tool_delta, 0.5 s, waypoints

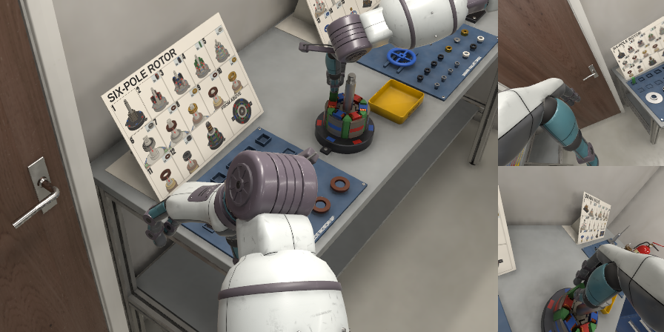R 223 1096 1367, 1 100 2, 17 -2 99, 6, tips 21 43 153, 34 69 155, 9 70 154. L -61 805 613, 0 100 0, 86 0 -51, 119, tips 21 14 152, 30 -130 154, 6 -130 154. Camera 1242, 0 72 70, 100 0 0

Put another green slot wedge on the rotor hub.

R499499533500500500502t500499500i500502500m500501500 L500500500
